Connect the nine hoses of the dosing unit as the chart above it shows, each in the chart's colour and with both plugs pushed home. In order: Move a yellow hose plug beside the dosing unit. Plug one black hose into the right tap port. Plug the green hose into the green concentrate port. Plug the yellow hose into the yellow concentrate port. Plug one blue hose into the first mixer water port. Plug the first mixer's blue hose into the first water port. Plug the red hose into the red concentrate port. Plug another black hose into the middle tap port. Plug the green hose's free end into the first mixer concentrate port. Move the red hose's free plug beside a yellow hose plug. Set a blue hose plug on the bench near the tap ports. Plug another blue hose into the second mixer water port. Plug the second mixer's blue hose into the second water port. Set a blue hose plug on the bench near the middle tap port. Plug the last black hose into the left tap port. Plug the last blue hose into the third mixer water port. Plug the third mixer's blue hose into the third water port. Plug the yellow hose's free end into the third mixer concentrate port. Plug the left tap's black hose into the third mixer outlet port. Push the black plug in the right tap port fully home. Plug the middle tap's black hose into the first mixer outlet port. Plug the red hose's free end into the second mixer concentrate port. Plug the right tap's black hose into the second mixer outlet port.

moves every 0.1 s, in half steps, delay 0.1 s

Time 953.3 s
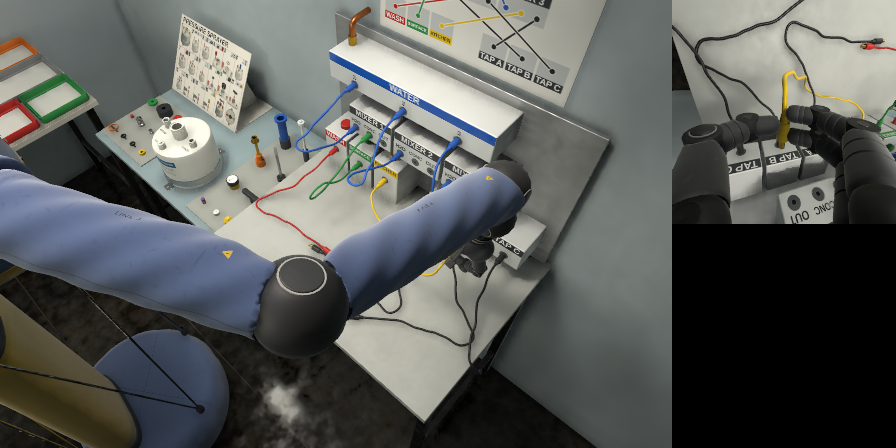C553 R556742404487594531431469566007t500484658i515511660m485515660e482626317

R484518476
R486514480
R490508488
R494502494
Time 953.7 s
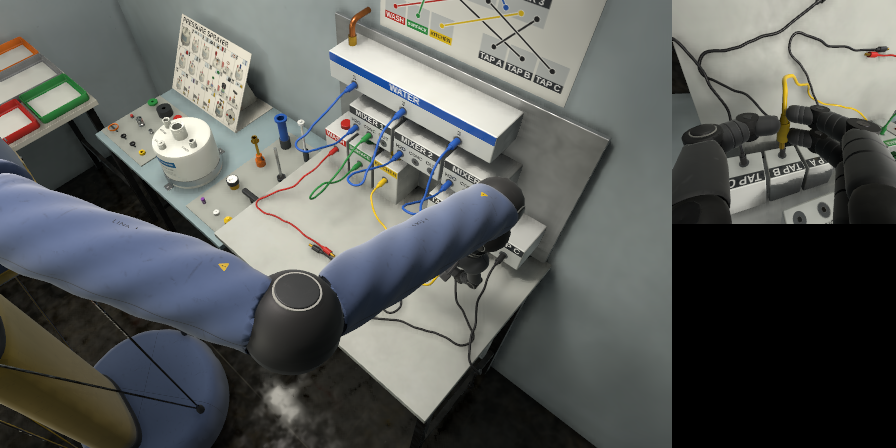C553 R553746399487594531431469566007t500484658i515511660m485515660e480627313

hold
hold
hold
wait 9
R500496506
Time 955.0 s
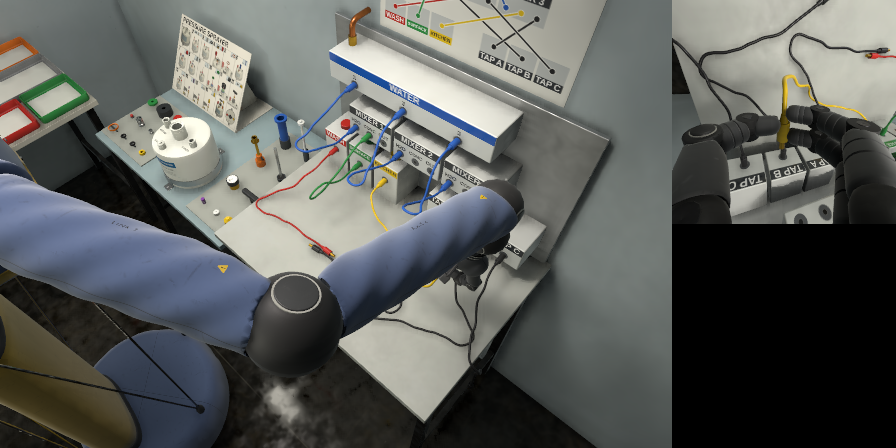C553 R553746399487594531432469566006t500484658i515511660m485515660e480628312

R504494512
R510494516
R516494520
R521492526
